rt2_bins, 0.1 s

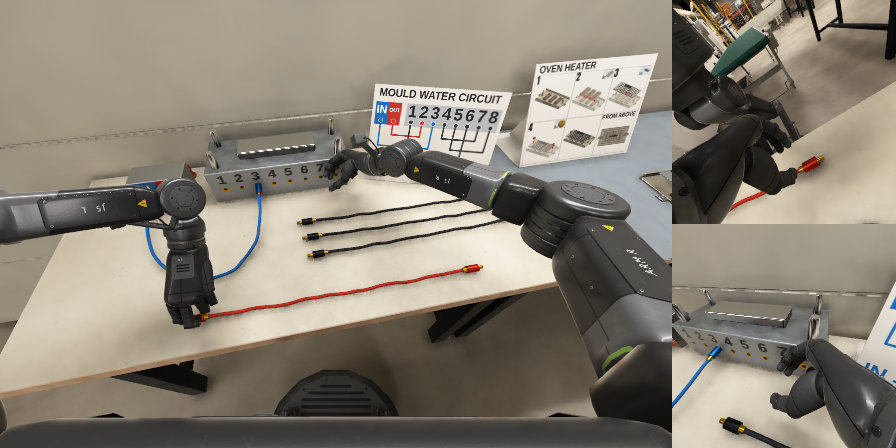R 606 14 89, -12 63 -77, 98 19 0, 34, tips 14 23 125, 24 71 125, 6 72 125, -10 40 66, -21 39 60. L 260 281 74, -9 9 -99, 98 18 -7, 30, tips 15 -24 124, 24 -70 125, 6 -70 125, -10 -40 66, -21 -39 60. Base. Head 0 52. Camera 70 1 590, 61 0 -79, 0 -100 0

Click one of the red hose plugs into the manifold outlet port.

0 128 128 128 128 128 128 166 128 128 128 128 128 128 128 128 128 128 128 128 128 128 128 128 131 121 128 128 128 179 128 126 128 128 129 128 128 129 128 128 128 128 128 128 128 128 128 128 128 128
